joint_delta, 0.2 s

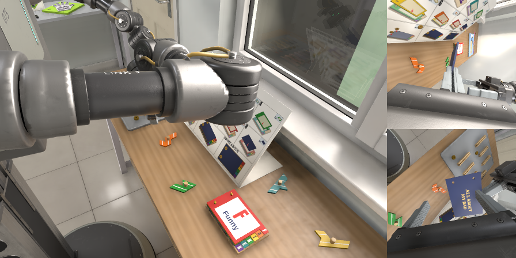R joints 80 3 -102 114 -50 -32 -156, 384 120 218, 15 55 -82, 23 79 57, 110. L joints 62 65 -95 114 -18 11 -55, 452 210 213, 22 -82 -53, -19 -56 80, 3. Torso joints 836. Base. Camera 271 -577 730, 25 70 -67, 94 -33 0

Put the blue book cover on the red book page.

R498470502488494489514500 L479486503526521454519497
